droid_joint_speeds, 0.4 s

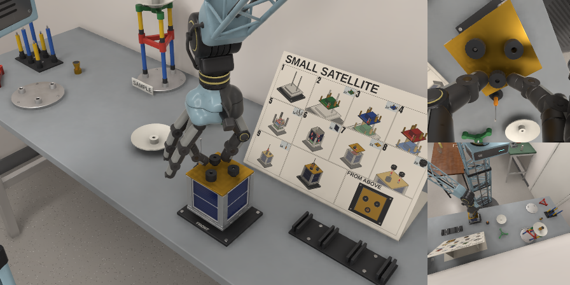R joints 86 83 47 124 70 -51 94, 409 -291 152, 0 0 -100, -62 79 0, 25, tips 0 -27 175, 30 100 174, 0 21 177, -30 95 175. Torso joints 858. Base. Camera -328 -623 774, 74 33 -59, 41 -91 0

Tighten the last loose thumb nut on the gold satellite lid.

[-0.11, -0.14, -0.11, 0.01, 0.04, 0.16, -0.85, 0.80, 0.000, 0.003, 0.003, 0.000, 0.033, -0.023, 0.000, 0.004, 0.003, 0.000, 0.053, -0.030, 0.001, 0.000, 0.000, 0.000]
